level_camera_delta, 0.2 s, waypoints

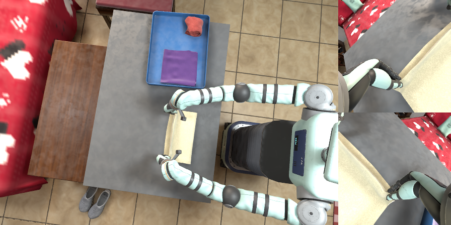R 23 1188 143, 36 92 -13, -93 37 3, 0, tips 13 31 107, 20 44 106, 4 44 107. L -11 1187 -91, 38 92 4, 90 -37 -22, 0, tips 13 -31 106, 18 -44 106, 4 -42 107. Base. Camera 2034, 0 99 12, 100 0 0

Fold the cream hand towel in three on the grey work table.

R513486499500500502499t501523493i497488495m500491496 L513486498499500501500t501481493i499510496m500509496 B500500500
